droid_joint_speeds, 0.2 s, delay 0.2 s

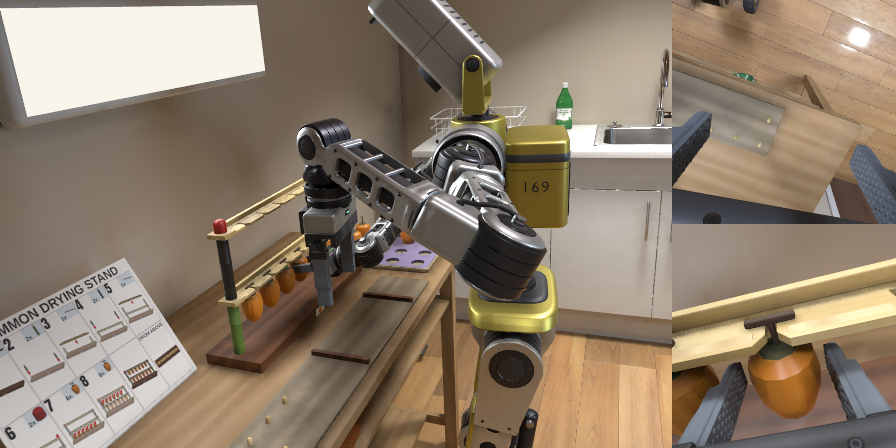R joints 44 41 -90 102 -33 -73 -72, 523 -185 901, 96 -13 -24, -13 -99 0, 62. L joints 106 107 -78 134 -74 113 -151, 220 400 1131, 0 0 -100, 0 100 0, 110. Torso joints 485. Base. Camera -46 1175 1489, 30 -90 -31, -95 -29 -9

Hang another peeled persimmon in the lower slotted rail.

[-0.15, 0.41, -0.06, 0.39, -0.18, -0.05, 0.11, 0.44, 0.00, 0.00, 0.00, 0.01, 0.00, 0.00, 0.00, 0.00, 0.000, 0.000, 0.000, 0.00]
